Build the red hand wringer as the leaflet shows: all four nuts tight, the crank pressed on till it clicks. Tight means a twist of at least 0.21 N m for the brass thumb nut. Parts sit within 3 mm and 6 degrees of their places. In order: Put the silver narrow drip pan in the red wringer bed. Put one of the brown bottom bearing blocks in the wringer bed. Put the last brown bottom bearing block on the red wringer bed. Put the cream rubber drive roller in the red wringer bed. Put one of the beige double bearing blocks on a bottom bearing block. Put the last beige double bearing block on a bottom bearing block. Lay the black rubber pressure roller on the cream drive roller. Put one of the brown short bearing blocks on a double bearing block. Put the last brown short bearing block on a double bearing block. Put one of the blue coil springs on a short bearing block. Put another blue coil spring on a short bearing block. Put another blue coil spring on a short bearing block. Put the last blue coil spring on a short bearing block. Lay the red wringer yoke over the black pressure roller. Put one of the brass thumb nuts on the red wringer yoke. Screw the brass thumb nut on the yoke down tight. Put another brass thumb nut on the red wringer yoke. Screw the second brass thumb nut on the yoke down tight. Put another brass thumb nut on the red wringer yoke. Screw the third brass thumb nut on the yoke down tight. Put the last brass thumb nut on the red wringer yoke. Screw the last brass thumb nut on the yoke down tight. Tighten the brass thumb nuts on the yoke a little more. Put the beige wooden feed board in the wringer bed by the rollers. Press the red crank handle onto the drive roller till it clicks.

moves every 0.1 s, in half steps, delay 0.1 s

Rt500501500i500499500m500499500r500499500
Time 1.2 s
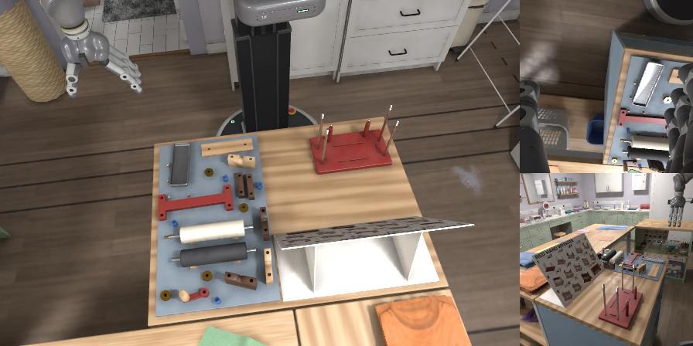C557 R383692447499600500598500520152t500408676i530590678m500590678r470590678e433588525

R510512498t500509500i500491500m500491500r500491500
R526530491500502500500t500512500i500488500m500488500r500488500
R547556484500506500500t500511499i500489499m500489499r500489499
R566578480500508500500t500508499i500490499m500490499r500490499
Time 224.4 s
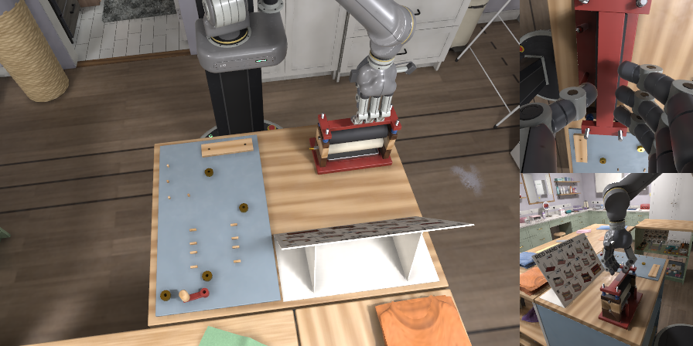C557 R563709434497600503514504401021t500477676i530521678m500521678r470521678e487598476

Rt500496502i500506502m500504501r500506502
Rt500481506i500522505m500520505r500522505
Rt500460507i500558503m500545506r500558503
Rt500443501i500580488m500557500r500580488
Rt500450495i500569480m500548494r500569480
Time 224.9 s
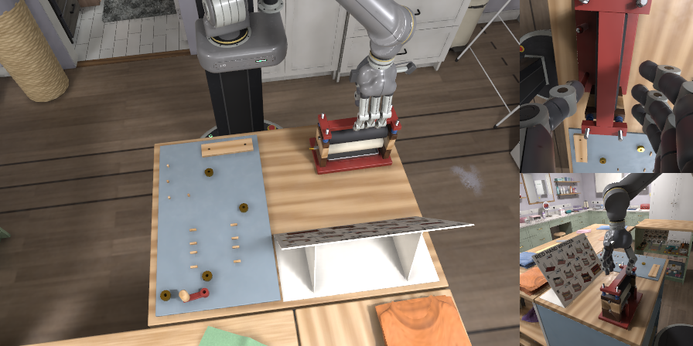C557 R563709434497600503514504401077t500452683i530561685m500552685r470561685e487598476

Rm500528493
Rt500482495i500518489r500518489
Rt500489496i500512491r500512491
Rt500495498i500510492r500510493
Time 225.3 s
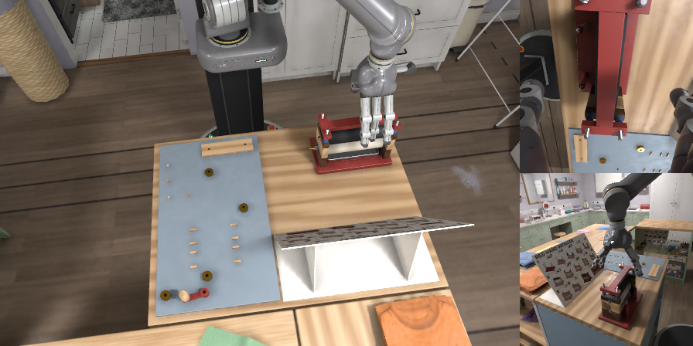C557 R563709434497600503514504401152t500410677i530616664m500589678r470616664e487598476

R497486499t500506499m500492500r500507494
R496464495500498500500t500511500m500488500
R479454487502490499500t500511500m500489500
R455464476502480499500t500509499m500490499
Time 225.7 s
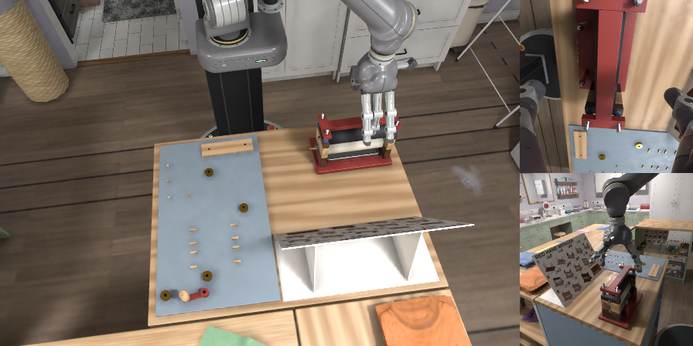C557 R562704433497600503516503401140t500417677i530624657m500580679r470624657e486597478

R431488460501472497500t500507499m500489499
R410512448499462498500t500507500m500489500
R398534440500456500500t500507500m500488500
R397546438502456499500t500507499m500487500
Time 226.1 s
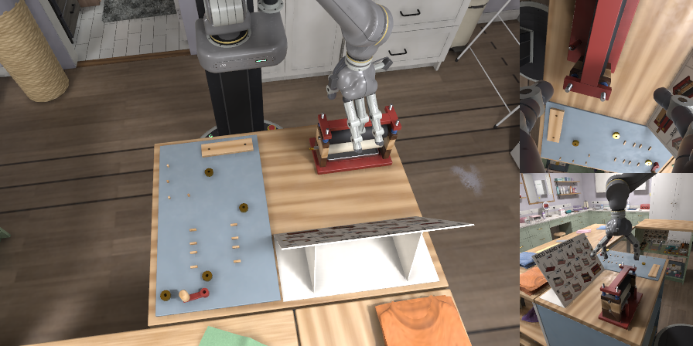C557 R545703424498600502540503409118t500425676i530624657m500567678r470624657e478593481

R399552439501458497500t500508499m500488500
R398554442499456498500t500508499m500488500e456510473
R397554444497456499500t500509500m500488500e453514468
R397554442497456499500t500509500m500488500
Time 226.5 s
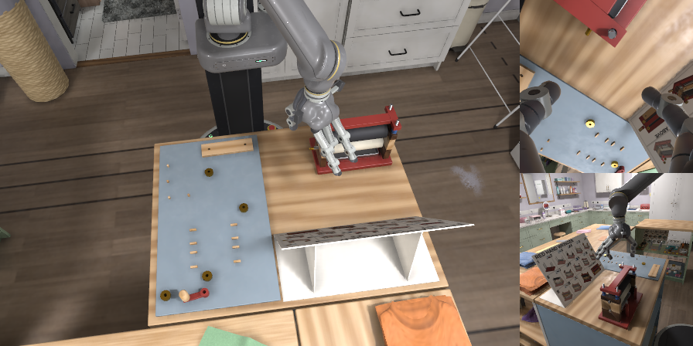C557 R522715411499600503569503428094t500434676i530624657m500551678r470624657e469595476

R395554439498456501500t500510500m500488500
R397556438500456500500t500510500m500488500
R399556437499458498500t500510500m500488500
R401556438497458499500t500511500m500495500
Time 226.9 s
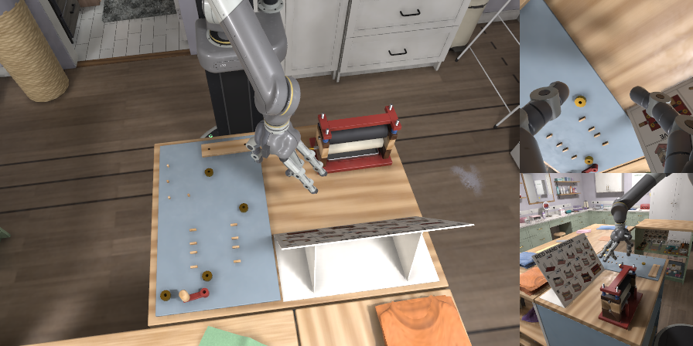C557 R499727398499600502590502455069t500445676i530624657m500537678r470624657e458600467

R409556446497460499500t500512500m500495500
R423554453498466501500t500512500m500497500
R444550466498476501500t500512500m500497500
R467546479498486501500t500512500
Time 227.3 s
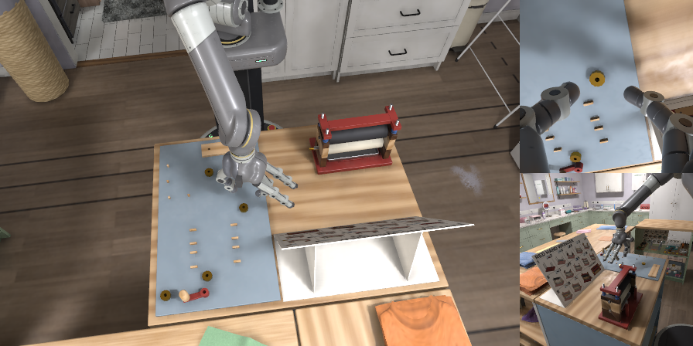C557 R480740387500600501598501482050t500458676i530624657m500531678r470624657e446609458

R483532492498494501500t500502500m500494499r500499501
R494512496t500509498i500495504m500483495r500496504
R500502500498500501500t500502500i500501500m500498500r500501500
Rt500511498i500497503m500492498r500497503
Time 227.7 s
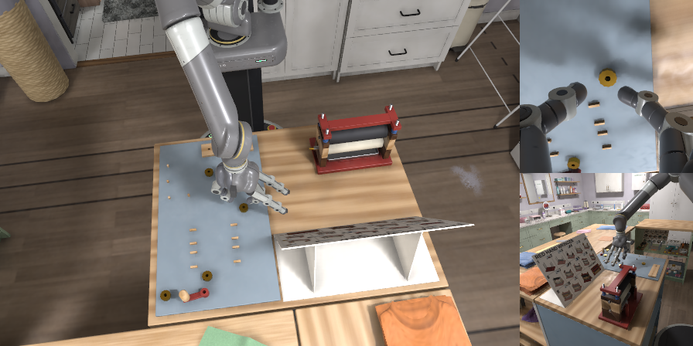C557 R476745385500600501599501487031t500466675i530622659m500520675r470623659e443613454

Rt500501501i500503498m500510503r500502498
hold
R500502500
R503516501
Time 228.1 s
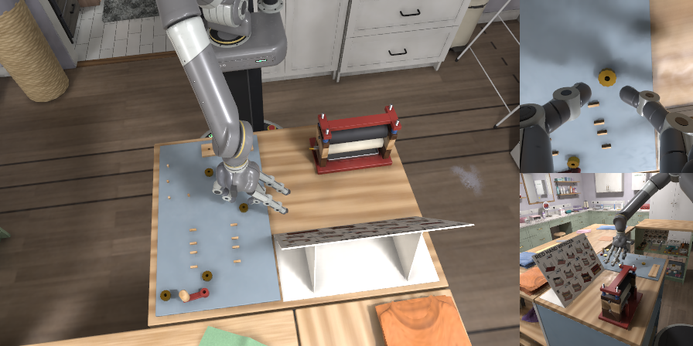C557 R476745385499600500599501487035t500469676i530625657m500528678r470624657e444613454

R503532501m500501500
R503540501e492522482
R500538500e492522482
R498528501e497516488
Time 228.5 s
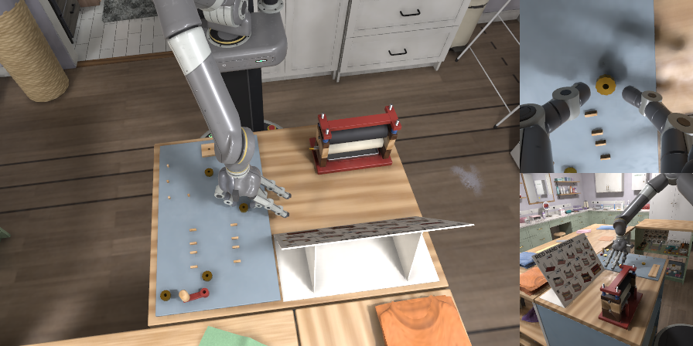C557 R477752385499600501599501487037t500469676i530625657m500529678r470625657e443616451

R500516500e499508494
R500510500e500504496
R499506498e500502496
R500504500e499502498
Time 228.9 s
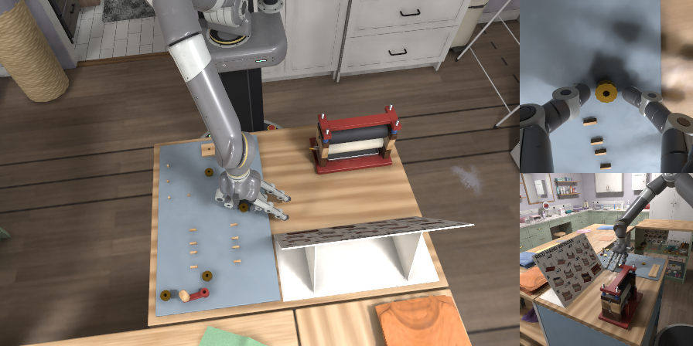C557 R477756385499600500599501487037t500469676i530625657m500529678r470625657e443619449

R500502500
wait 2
Rt500505500m500495500
hold
Rt500505500
Rt500506500m500495500
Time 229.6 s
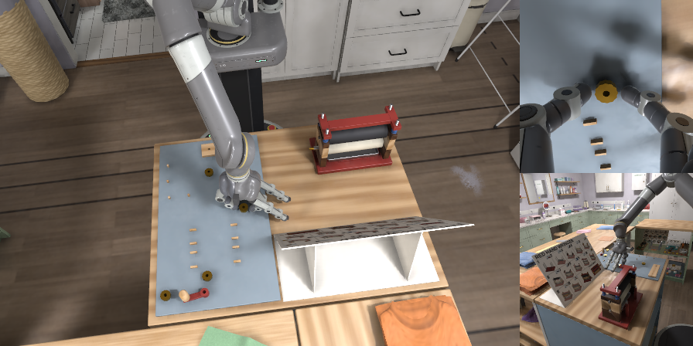C557 R477756385499600500599501487033t500471676i530625657m500527678r470625657e443619449

Rt500506499i500499500m500493498r500499501
Rt500515495i500496503m500479492r500494505
Rt500519493i500493506m500473489r500493506
Ri500492506m500476490r500492506
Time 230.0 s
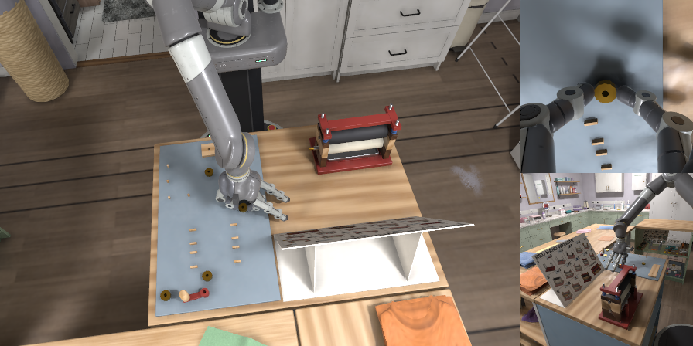C557 R477756385499600500599501487023t500474676i530623658m500521677r470623658e443619449

Ri500492506m500477491r500492506
R503486501499498498500t500517494i500492506m500478491r500492506
R503462503i500492505r500492505
R507440510500496500500t500515495i500492505m500479492r500492505
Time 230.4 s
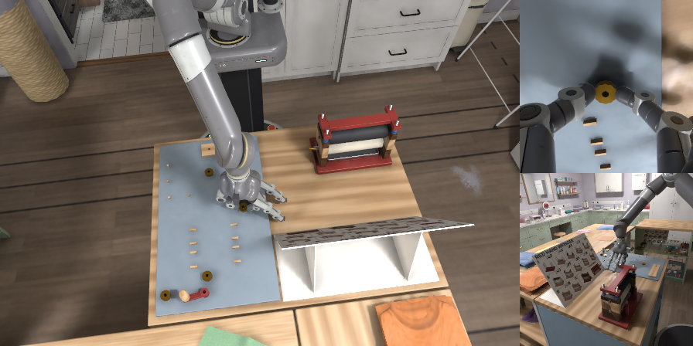C557 R477755385499600500599501488022t500475676i530614666m500520677r470613666e443618449

R514428522502490499500i500492505m500480492r500492505
R523416538502482499500t500514495i500492505r500492505
R534406557500476500500i500492505m500481493r500492505
R542404571500470500500t500513495i500492504m500482493r500492504
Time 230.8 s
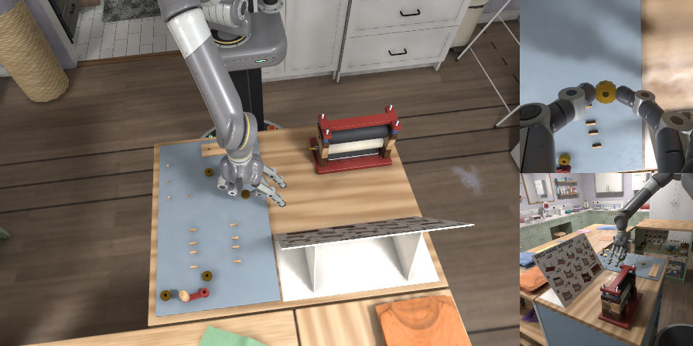C557 R480740390500600500600500496022t500476676i530604672m500521677r470603672e443609459

R549404577502466499500r500495502
R555408576503464501500t500512496
R563410575503462501500i500498501r500498501
R578420569503458501500
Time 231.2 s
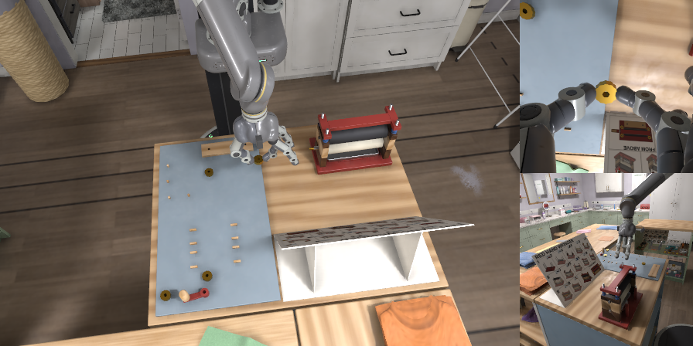C557 R491718406500600499598501521022t500476675i530596676m500521677r470596676e449595478

R594436562502454499500
R611456550502450499500
R622474534503450501500
R621494522503454501500
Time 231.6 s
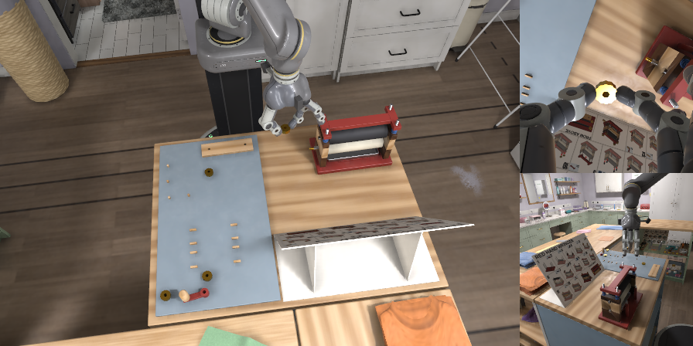C557 R515703420499600499582501558022t500476675i530595676m500521677r470595677e458590486

R607510515502458499500
R582522513501468497500
R550530509499482498500e511524456
R521526504499492498500
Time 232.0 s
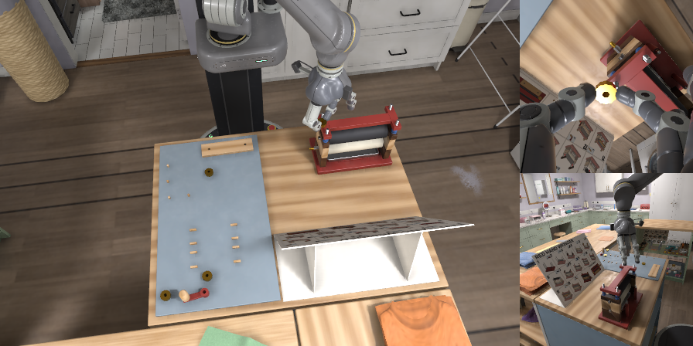C557 R535705423499600500564501577022t500476675i530595676m500521677r470595677e462595475

R504510500
R501500502
hold
hold
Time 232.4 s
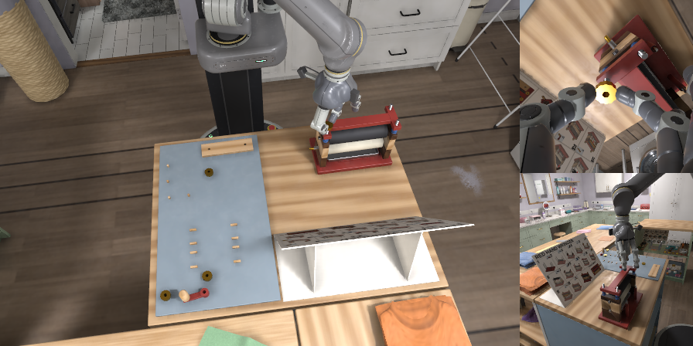C557 R538709424499600500561501579022t500476675i530595676m500521677r470595677e462597472

R500502500502500499500
R500504500504500500500
R500504500
R500504500503500501500
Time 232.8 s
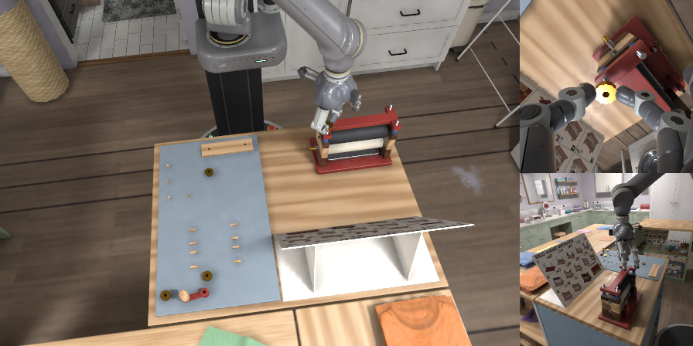C557 R538709424500600501561499579022t500476675i530595676m500521677r470595677e462598471

hold
hold
hold
R502502499t500506498m500491497
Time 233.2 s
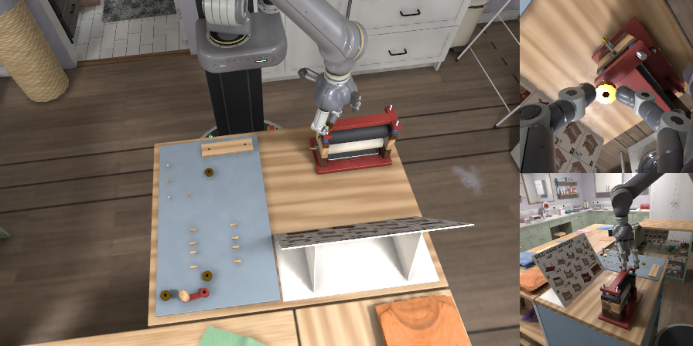C557 R538710424499600502561499579022t500476675i530595676m500521677r470595677e462598470

R503504501502500499500t500501500m500499500
R501506502t500499500m500499500
R500506500t500501500m500499500
R501506502t500501500
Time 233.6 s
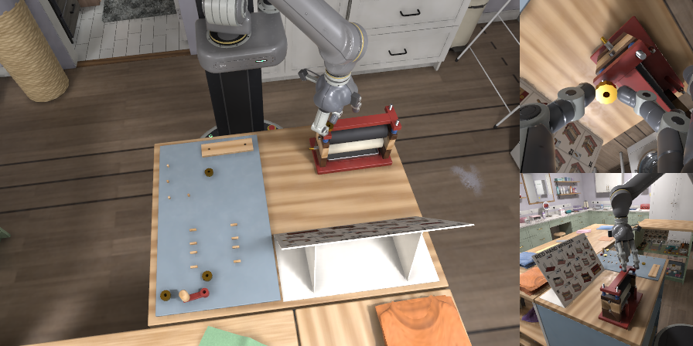C557 R538711424499600503561498579025t500474676i530595676m500523678r470595677e462599469

hold
Rm500498499
Rm500497499
hold
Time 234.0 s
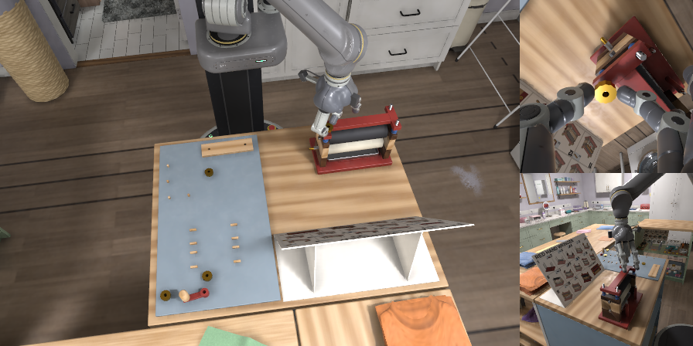C557 R539711424499600503561498579025t500474676i530595676m500522678r470595677e462599469

Rt500497499m500503499
Rt500496499m500504499
Rt500496499m500504499
Rt500498500i500512494m500503500r500512493
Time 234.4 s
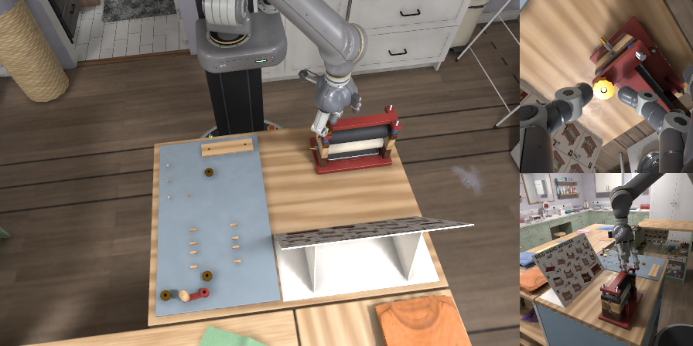C557 R539711424499600503561498579030t500471675i530595676m500525677r470595677e462599469

R497504499498500501500i500519490m500502501r500519490
R497510499496500500500i500518489m500502501r500520488
R497510499495500498500i500512491r500516489
Ri500506495r500510491
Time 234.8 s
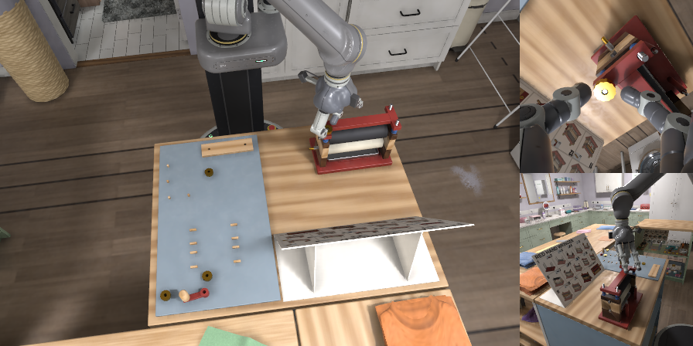C557 R538713424500600501561499579034t500470675i530612667m500528678r470614666e463599469

Ri500508494r500511491
Rr500509492
Ri500506495r500505496
Rt500504500i500507493m500496500r500503497
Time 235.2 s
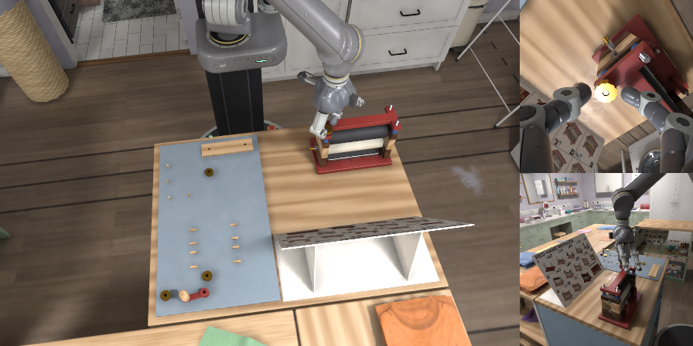C557 R538713424500600500561500579034t500470675i530618663m500528678r470622659e462599470

hold
Rm500496500
Rt500504500m500496500
R501500502t500500501m500500501
Rt500505499i500504496m500491498r500498502
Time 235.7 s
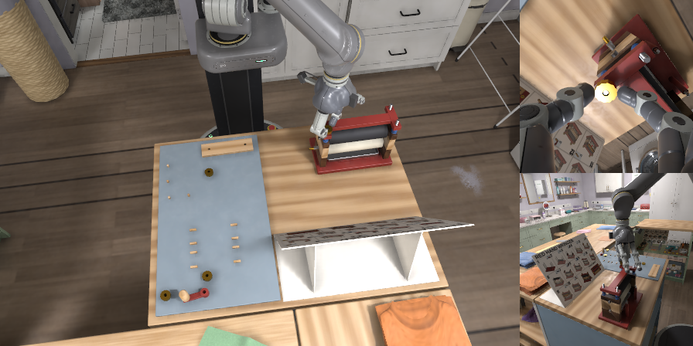C557 R538713424500600500561500579025t500474676i530619662m500523678r470624657e462599470

Rt500514495i500501499m500478491r500493506
Rt500522491i500498502m500467484r500493506
Rt500520492i500495504m500472487r500492506
R500500500t500519493i500494504m500473488r500492506
R500500500500522500500t500518494i500494504m500475489r500492506
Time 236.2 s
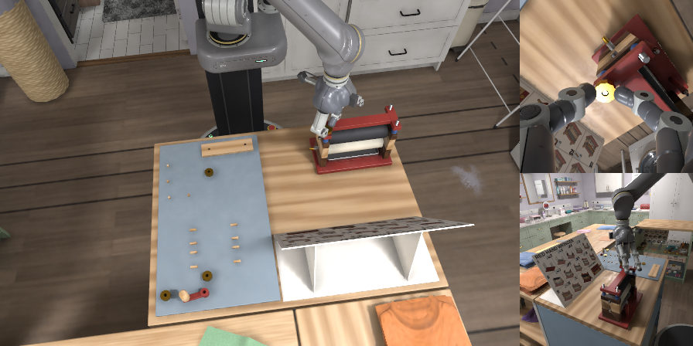C557 R538713424500600500561500579020t500476675i530615666m500519677r470616664e462598470

R501502497500566500500t500517494i500495504m500476490r500492505
R501502497501594502500t500516494i500493504m500477490r500492505
R502500499501600502500t500515495m500477491r500492505
R502502499500602500500t500514495m500479491r500492505
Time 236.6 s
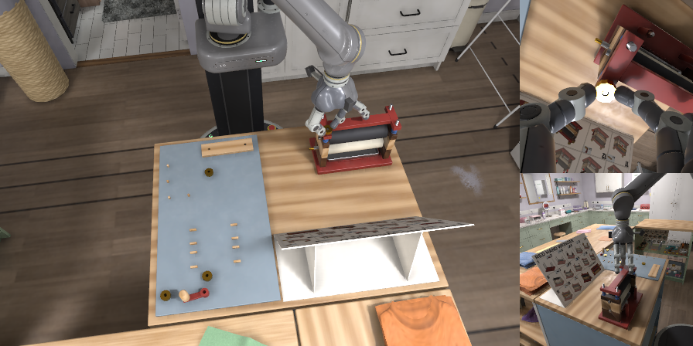C557 R538713424499600500588500547020t500476675i530608670m500520677r470607670e466597472

R499502498500602500500i500495503m500479492r500493504
R499502498500602500500i500494503m500480492r500496502
R502500499500602500500t500514495e514494513
R502500499500602500500m500481492r500498500
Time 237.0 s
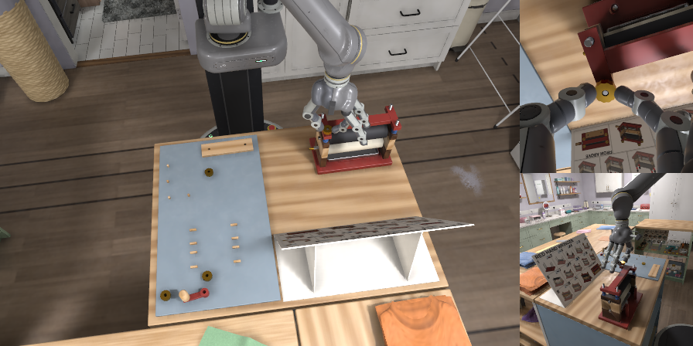C557 R538713423499600501595501469020t500476675i530601674m500520677r470599675e471595476

R502502499500600500500t500513496i500497501m500481493r500498501
R502502499498600501500r500497501
R502500499498602501500i500497501r500497501
R500500500500602500500
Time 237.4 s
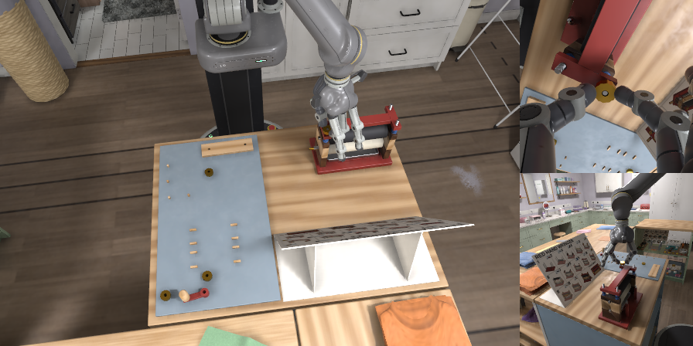C557 R538713423500600501545501411020t500476675i530596676m500520677r470597676e474594479

R500502500499602498500t500512496m500483494
R502502499499602498500m500484494
R500500500500602500500t500511496
R500502500500600500500m500485494e509498505
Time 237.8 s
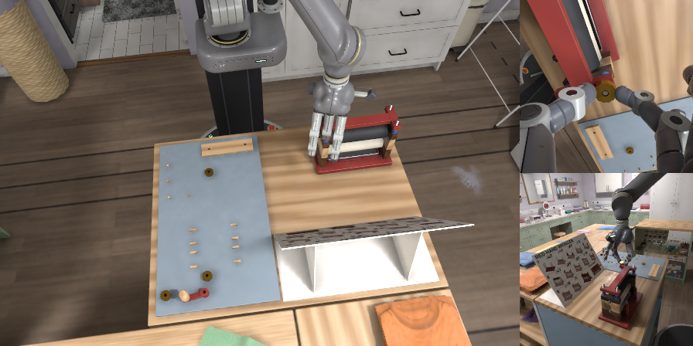C557 R537713423501600501468501405021t500476675i530594676m500520677r470594676e478593483

R500502500500600500500
R500502500500602500500
R500502500500602500500m500484494
R500502500500602500500
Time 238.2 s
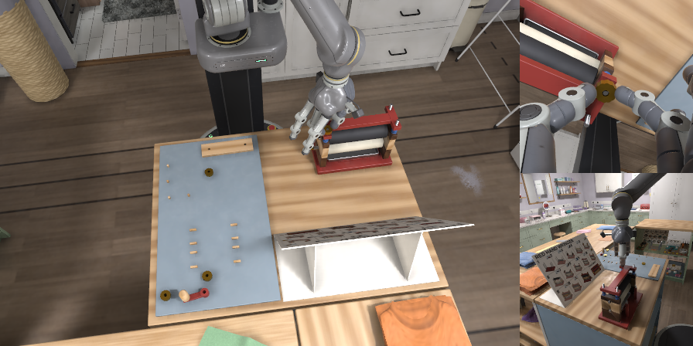C557 R537713424501600501410501456021t500476675i530594676m500520677r470594676e480592484

R500502500501600502500t500512496m500481493
R500502500501598502500
R500502500498582501500
R500502500498544501500
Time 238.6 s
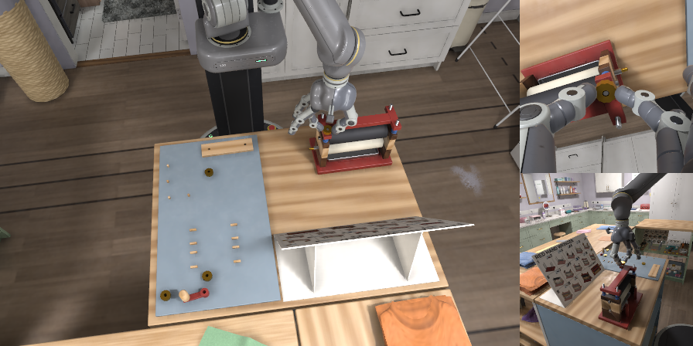C557 R537713424501600500405500532021t500477675i530594676m500520677r470594676e483592487

hold
hold
Rt500510497m500484494
Rt500504499m500493498
